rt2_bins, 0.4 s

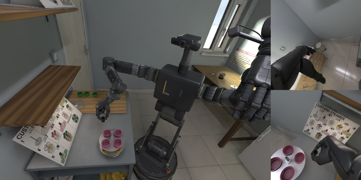R 460 -289 194, 19 20 -96, 72 -70 0, 7, tips 15 32 124, 15 63 125, 7 45 63, -10 43 56, -22 42 51. L 421 244 579, 0 0 -100, -100 0 0, 96, tips 15 12 123, 21 -106 124, 4 -106 125, -13 -107 122, -28 -104 102. Base. Camera 823 132 783, -72 -42 -56, -55 83 9

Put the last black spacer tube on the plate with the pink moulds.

0 144 188 144 128 128 142 255 128 128 128 128 128 128 128 128 128 128 128 128 128 128 128 128 129 128 128 128 128 0 128 128 128 128 128 128 128 128 128 128 128 128 128 128 128 128 128 128
